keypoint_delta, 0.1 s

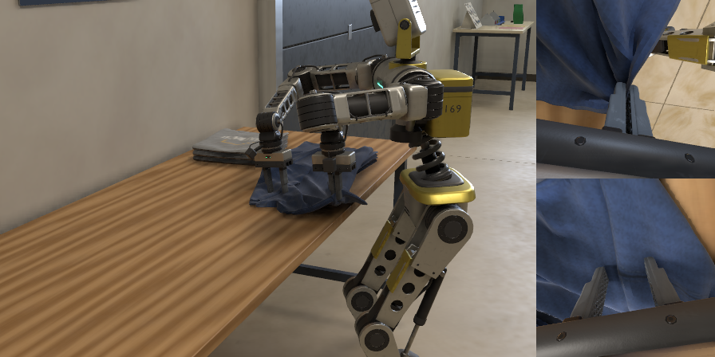R 23 636 2008, 14 99 -6, -81 15 57, 45. L 185 595 1813, 9 99 -4, 90 -10 -42, 3. Base. Camera 1457, 0 29 96, 100 1 0

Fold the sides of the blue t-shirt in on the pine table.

R494502504498499503514499492 L500500500504500498496501502 B500500500
